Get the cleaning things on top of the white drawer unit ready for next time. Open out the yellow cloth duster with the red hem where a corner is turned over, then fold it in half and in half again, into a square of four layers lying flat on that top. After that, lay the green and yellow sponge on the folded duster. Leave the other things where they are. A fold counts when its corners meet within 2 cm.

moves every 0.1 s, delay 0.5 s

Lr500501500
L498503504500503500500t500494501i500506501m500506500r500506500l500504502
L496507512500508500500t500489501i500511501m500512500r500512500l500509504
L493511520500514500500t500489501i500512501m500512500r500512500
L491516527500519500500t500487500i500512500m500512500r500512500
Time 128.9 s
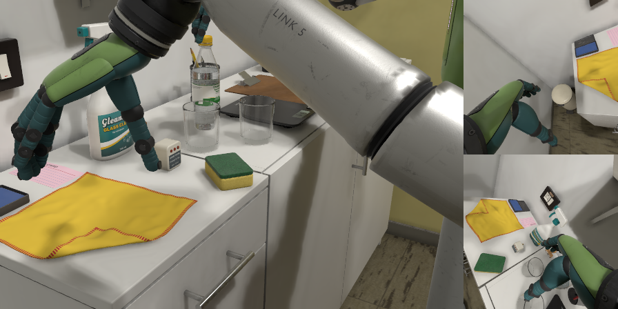C523 R498543495500600500400500499096t515488623i521606624m504606625r487607622l472604602e564527564 L464552372500600500600500501096t515512623i521394624m504394625r487393622l472396602e552541327

L490518530500522500500t500488500i500511500m500512500r500512500l501505503
L489519532500523500500t500488500i500511500m500512500r500512500l501509503
L489520533500523500500t500487500i500511500m500512500r500512500l501514503
L489519532500523500500t500489500i500512500m500512500r500512500l500516501
L489519533501523500500t500490500i500512500m500512500r500512500l500512500
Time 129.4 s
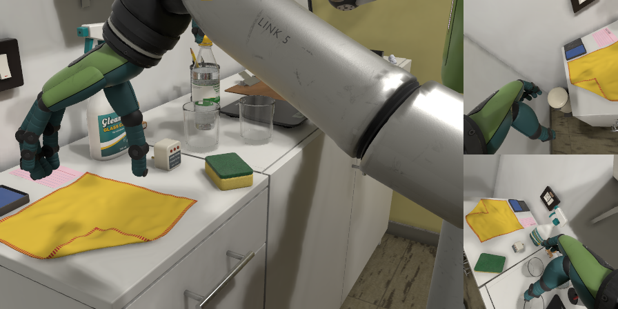C523 R498543495500600500400500499096t515488623i521606624m504606625r487607622l472604602e564527564 L462555378500600500599500486080t515501624i521406626m504405625r487405622l472404606e550540327

L488519534501523500500t500491500i500513500m500512500r500512500l500511500
L489519533500523500500t500491500i500513500m500512500r500512500l500512500
L489519533500523500500t500490500i500512500m500512500r500512500l500512500
L489519533501523500500t500490500i500506500m500505500r500505500l500510500
L489519532501523500500t500493500m500502500r500504500
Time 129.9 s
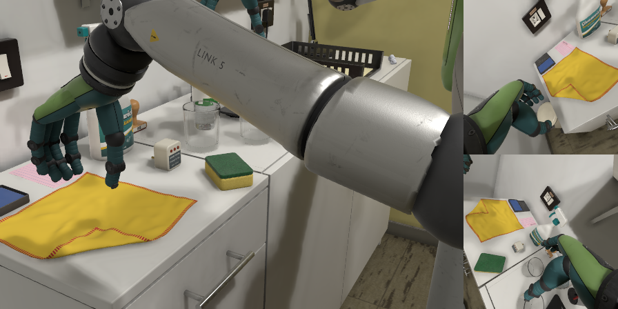C523 R498543495500600500400500499096t515488623i521606624m504606625r487607622l472604602e564527564 L456566395501600499584499446044t515483624i521424626m504424625r488424622l473421609e541537330

L490518530500521500500t501492498i500507498m500503499r500502500
L491518528500517500500t500499500i500502500m500503500
L492519525500510500500t500495498i500504499m500502499
L492522525t501486495i499506497m500503498
L492521522t500499500i500500499m500501500
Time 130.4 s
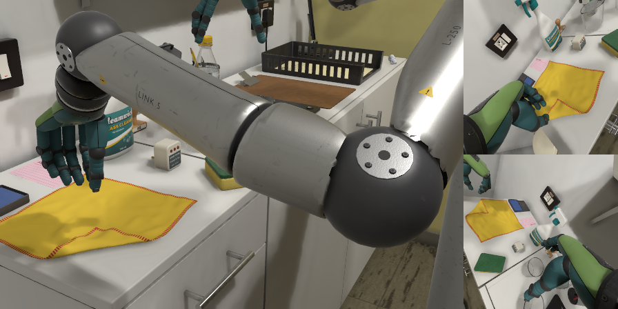C523 R498543495500600500400500499096t515488623i521606624m504606625r487607622l472604602e564527564 L450576413501600499554499416015t515469625i521440626m504439626r487439622l472437609e528545343

L494518518500500501500t501494498i500503499m500503499
L496511510m500502500
L499506504t501488495i500507498m500504499
Lt499504502i500497501m500499501
L500500500t499508503i500495501m500497501
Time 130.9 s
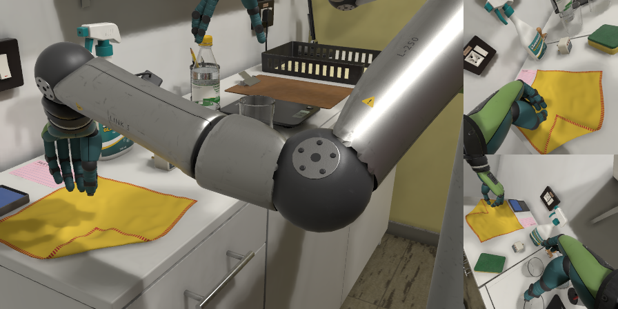C523 R498543495500600500400500499096t515488623i521606624m504606625r487607622l472604602e564527564 L445587427501600499534498406000t516458621i521447624m504443624r487441622l472439609e520551358

Li500495501
L501506500t500505502
L501515500
L502520500
L501520500
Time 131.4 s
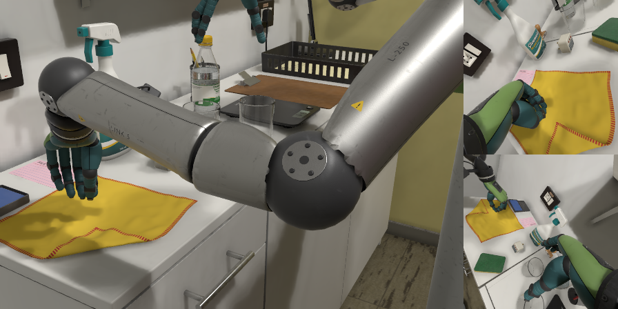C523 R498543495500600500400500499096t515488623i521606624m504606625r487607622l472604602e564527564 L443592431500600499534498406000t515458622i521446624m504445624r487441622l472439609e518553363

L501516501
L501514500
L500509500
hold
Li500500501
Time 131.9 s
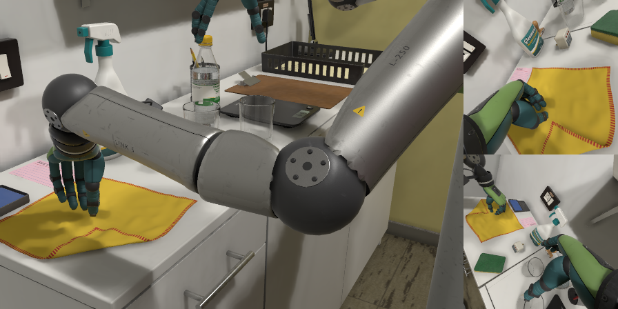C523 R498543495500600500400500499096t515488623i521606624m504606625r487607622l472604602e564527564 L444598431500600499535498406008t515465625i521441625m504442625r487441622l472439609e520555364

hold
Li500499501m500499501r500499500
L501505497t499506499i500492500m500493500r500494500l500494500
L503504494t499513499i500484500m500488500r500491500l500489500
L504503491t499521499i499476500m500485500r500486500l501488500
L504502489t500527498i499471499m500480500r500484500l500487500
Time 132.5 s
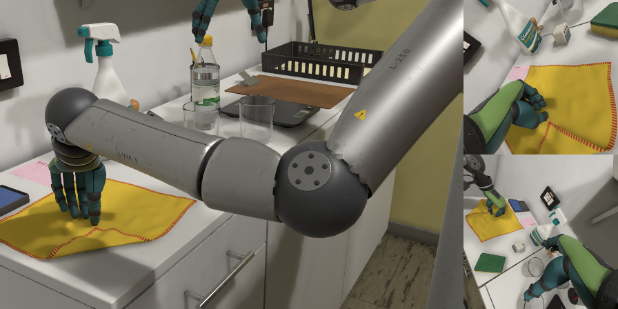C523 R498543495500600500400500499096t515488623i521606624m504606625r487607622l472604602e564527564 L444601431500600499535499406008t516465625i521442625m504442625r487441622l472439609e520556365

L504502488t500521499i499468497m500475499r500480500l500481500
L505503487t500516500i499468495m500470497r500484501l500480498
L505502487t500512501i500473495m500467496r500483500l500482496
L505501488t500513501i501491501m500467495r500481499l501489496
L504501489t501513499i501503504m501473495r500486499l499489494
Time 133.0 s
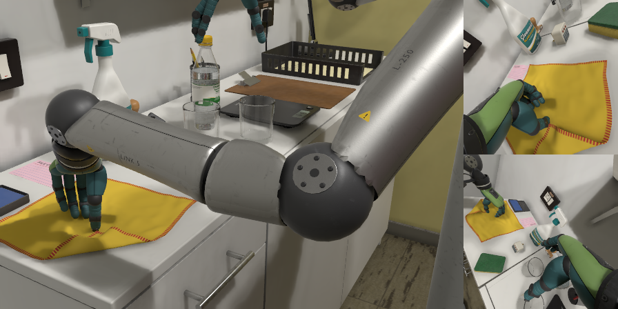C523 R498543495500600500400500499096t515488623i521606624m504606625r487607622l472604602e564527564 L445601429500600499535499406036t514480624i521427625m504430625r487430622l473428609e521556363

L503500491t501511498i501508505m500496502r500491499l499492496
L503500495t501508497i500504501m500511505r500495500l499494497
L502501496t500503499i500502501m499516506r500496500l500499500
Lt500499500m500511503l500499500
Lm500507502
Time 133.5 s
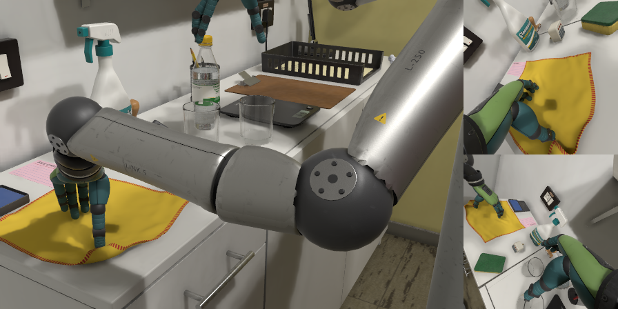C523 R498543495500600500400500499096t515488623i521606624m504606625r487607622l472604602e564527564 L447602423500600499535499406096t515506624i520389621m504384620r487401622l473403606e524556358

L500501499499500499500t500498501m500507502
Li501500500m500507502
Li500499500
Rt500501501i500499501m500498500r500498500l500499501 Lt500493502i500502501m500506501r500502500l500502501
R494506494500502500500t500507501i500493501m500493500r500493500l500495503 L500493499t500488502i500507501m500509501r500507500l500506503
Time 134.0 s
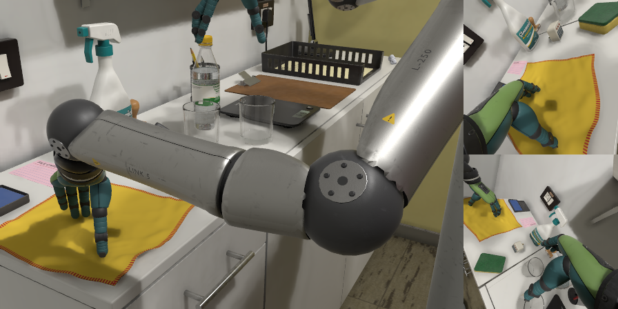C523 R498543495500600500400500499096t515488623i521606624m504606625r487607622l472604602e564527564 L448601420500600499535499406096t515513622i521394624m504389624r487393622l472396603e526555355

R486513487500504500500t500511501i500488501m500488500r500488500l500492504 L500482499t500489501i500511501m500513500r500512500l500510505
R477521479500506500500t500515501i500486501m500488500r500488500l500492504 L496476497500496500500t500488500i500510500m500511500r500512500l500511504
R471527474499508500500t500513500i500488500m500488500r500488500l501492504 L493477494500490500500t500491500m500511500r500512500l500512502
R468531470499509500500t500512500i500489500m500488500r500488500l501493503 L489485490500484499500t500490500i500507499m500512500r500512500l500511501
R468531469499509501500t500513500i500489500m500488500r500488500l500491502 L486493488501479499500t500488500i500510500m500512500r500512500l500506500
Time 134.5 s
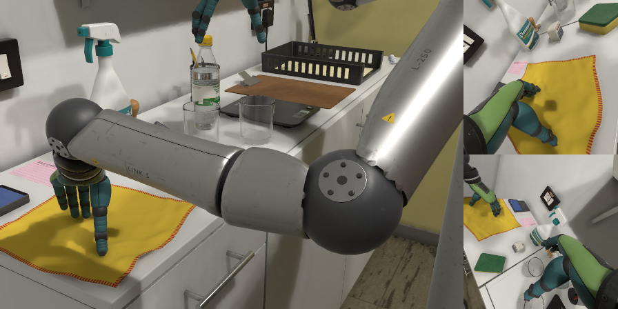C523 R498543495500600500400500499096t515489623i521605625m504605625r487605622l472604603e564527564 L448601420500600499534499406096t515509624i521396625m504394625r487394622l472399604e526555355

R467531469499509501500t500507500i500490500m500488500r500489500l500488501 L484496487501476499500t500490500i500511500m500512500r500511500l500505500
R467531469500509501500t500505500i500495500m500495500r500495500l500490500e482506460 L484496486501476500500t500497500i500510500m500505500r500505500l500503500
R466531469500509501500t500503500i500497500m500496500r500496500l500496500e482503458 L484496486501476500500t500498500i500505500m500504500r500504500
R467531469499509501500t500499500m500499500l500498500e482494459 L484497486501477500500t500499500i500501500
R469531471499509501500t500509499i500493499m500496499e481484463 L486498488501480500500t501483497i500507499m500506499
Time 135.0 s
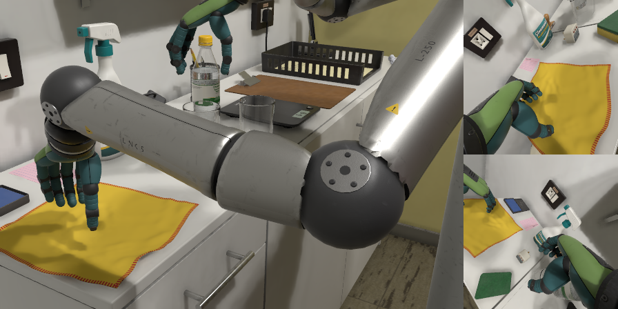C523 R484556482501600498401501512063t515508624i521585626m504586625r488586622l473591609e555532550 L445591417502600499551498414065t515492625i521411626m504413626r487413622l472417609e525552352

R471530475499507501500t500502500i500499500m500499500e483479465 L490498491501484500500t500498500i500502500m500501500
R476529479499504501500e488488467 L494499495500491500500
R480527484e495500469 L498500498t499507501
R484524487e498505472 Lm500499500
R488519489t500499500 L500500500500500500500i500499500
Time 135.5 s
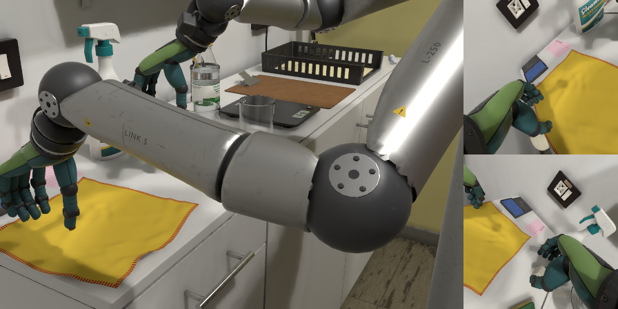C523 R466573465501600497404501528048t515515624i521577626m504578625r488578622l473580609e545535528 L436589409502600502583499444048t515485625i521421626m504422626r487422622l472421609e526552351

R493512493
hold
R499501500
hold
R500501500
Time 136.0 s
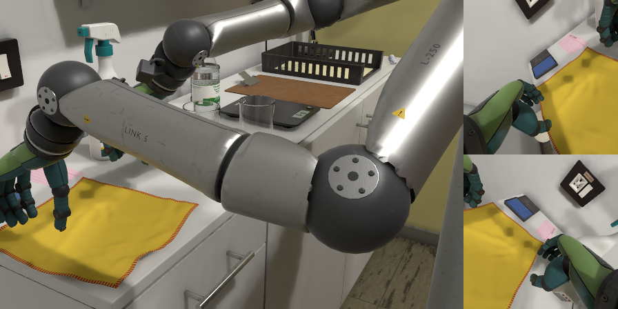C523 R455587455500600496406501533044t515517624i521576626m504577625r488577622l473579609e540530511 L434589407502600503589499454044t515483625i521424626m504423625r487422622l472421609e526552352

R501509498 L502509499
R502520497 L503519499
R502524496 L503524499500499500500
R502524498 L502524499
R501520499 L501520499
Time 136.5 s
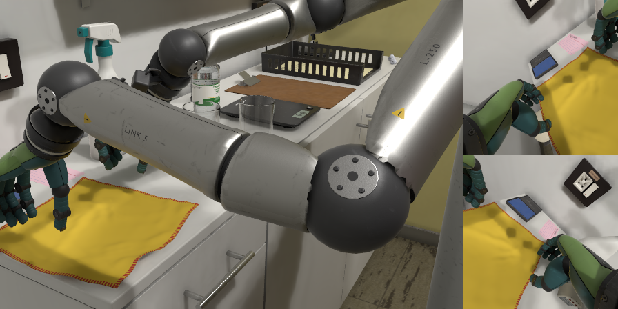C523 R454590453500600496406501533045t515517624i521576626m504577625r488577622l473579609e540531507 L434589408502600503589499454045t515483625i521423626m504423625r487422622l472421609e526552352

R501515499 L500515500
R500509500 L500509500
Ri500501500
hold
Rm500502501
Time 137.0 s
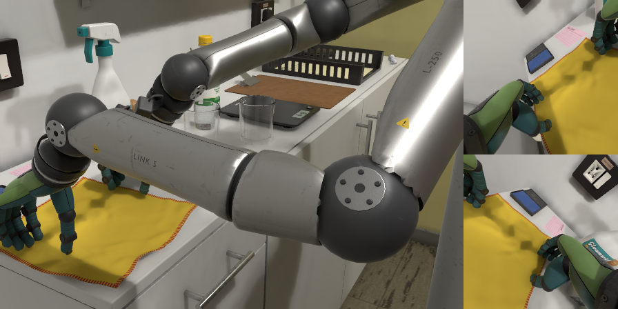C523 R455600452500600496406501533045t515517624i521576626m504577625r488577622l473579609e542536503 L435599407503600503589499454045t515483625i521423626m504423625r487422622l472421609e528555353

Rt501501500i500499500m500500501r500498500l500499500 Lt500498500i500502500m500501501r500502500l500502500
R501506500t501505500i500495500m500496501r500495500l500495500 Lt500495500i500505500m500504501r500505500l500506500
R501504500r500495500 L500503500r500505500
Ri500495500r500495500l500495500 Lt500495500i500505500m500505500r500505500l500506500
R501504501t500504500i500495500m500496500r500495500l500495500 Lt500495500i500505500m500505500r500505500l500505500
Rt500504500i500495500m500496500r500495500 L501503499t500495500i500505500m500505500r500505500l500506500
Ri500495500m500496500r500495500l500495500 Lt500495500i500505500m500505500r500505500l500505500
Rt500504500i500495500m500496501r500495500l500495500 Lt500495500i500505500m500505500r500505500l500505500
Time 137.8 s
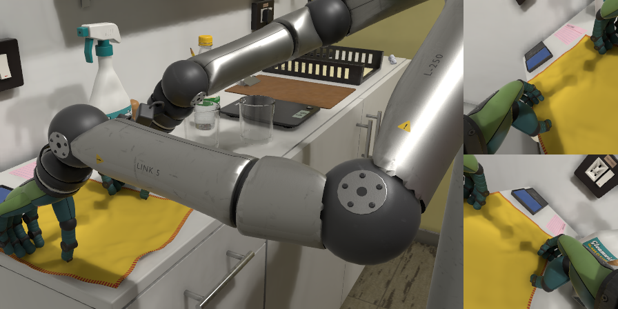C523 R455601452499600496406500533043t515517624i521575625m504575625r488576622l473578609e542537502 L435601407501600503589500454042t515482625i521425625m504425625r487424622l472423609e529556353

Rt500504500i500495500m500496501r500495500l500495500 Lt500495500i500505500m500504500r500505500l500505500
Rt500504500i500495500m500496500r500495500l500495500 Lt500494500i500506500m500504500r500505500l500505500
Rt500505500i500495500m500496500r500495500l500495500 Lt500494500i500506500m500504501r500505500l501505500
Rt500505500i500495500m500496500r500495500l500495500 Lt500494500i500506500m500504501r500505500l501505500
Rt500505500i500495500m500496501r500495500l500495500 Lt500494500i500506500m500505500r500505500l500505500
